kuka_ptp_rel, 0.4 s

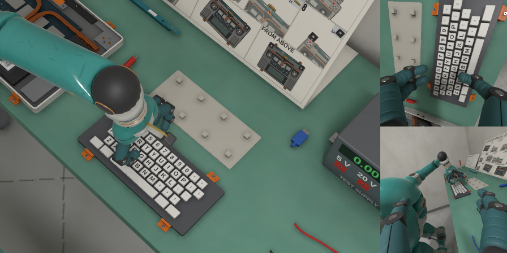R joints 2 79 43 118 -16 70 -140, 347 -253 204, 3 99 -10, 95 -6 -31, 126, tips 0 -75 146, 12 74 147, -12 74 147. L joints 108 77 -59 130 -89 91 -98, 450 177 57, 23 -3 -97, -97 -7 -23, 56, tips 0 36 136, 12 -37 139, -12 -37 140. Torso joints 355. Base. Camera 72 -194 1083, 39 28 -88, 66 -75 5

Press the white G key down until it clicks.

L: PTP_REL {A1 2.20, A2 3.55, A3 4.60, A4 5.01, A5 -1.73, A6 -1.52, A7 3.07}
L: GRIP(123.7)
L: SET_thumb({thumb_x 0.0, thumb_y 29.6, thumb_z 4.7})
L: SET_index({index_x 0.0, index_y -24.1, index_z 1.1})
L: SET_middle({middle_x 0.0, middle_y -23.9, middle_z 1.0})
